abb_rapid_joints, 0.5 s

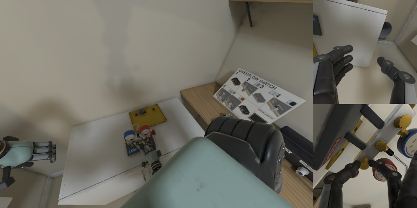R joints -32 9 -36 101 57 21 -32, 392 -206 87, 95 -31 0, 21 64 74, 13, tips 0 -17 144, 23 100 132, 0 14 146, -23 97 134. L joints 119 47 -112 121 -75 7 62, 501 212 318, 19 -4 -98, 19 98 0, 52, tips 0 36 145, 23 -34 147, 0 -34 147, -23 -34 147. Torso joints 830. Base. Head -40 46. Camera 115 -51 758, 53 -45 -72, -64 -77 0
T_ROB_R: MoveAbsJ [-31.7,9.3,-36.0,100.8,57.5,21.0,-31.7], vmax, fine, tool0;
T_ROB_R: g_MoveTo 13.1;
T_ROB_R: Set_thumb [0.0,-17.1,144.5];
T_ROB_R: Set_index [23.0,99.6,131.9];
T_ROB_R: Set_middle [0.0,13.7,146.2];
T_ROB_R: Set_ring [-23.0,96.8,134.2];
T_ROB_L: MoveAbsJ [118.8,46.7,-111.6,120.6,-74.6,6.9,61.6], vmax, fine, tool0;
T_ROB_L: g_MoveTo 52.1;
T_ROB_L: Set_thumb [0.0,35.9,144.8];
T_ROB_L: Set_index [23.0,-33.6,147.0];
T_ROB_L: Set_middle [0.0,-33.9,146.6];
T_ROB_L: Set_ring [-23.0,-33.8,146.6];
Set_torso [830.0];
Set_base [0.0,0.0,0.0];
Set_head [-39.8,45.7];

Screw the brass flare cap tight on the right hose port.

T_ROB_R: MoveAbsJ [-36.2,3.0,-27.5,102.1,46.3,25.2,27.4], vmax, fine, tool0;
T_ROB_R: g_MoveTo 0.0;
T_ROB_R: Set_thumb [0.0,-1.6,138.1];
T_ROB_R: Set_index [23.0,86.0,141.4];
T_ROB_R: Set_middle [0.0,-9.8,134.3];
T_ROB_R: Set_ring [-23.0,89.6,139.8];
T_ROB_L: MoveAbsJ [118.8,46.7,-111.6,120.7,-74.6,6.9,61.6], vmax, fine, tool0;
T_ROB_L: g_MoveTo 52.2;
T_ROB_L: Set_thumb [0.0,35.5,145.1];
T_ROB_L: Set_index [23.0,-33.8,147.0];
T_ROB_L: Set_middle [0.0,-34.3,146.4];
Set_head [-39.7,45.7];
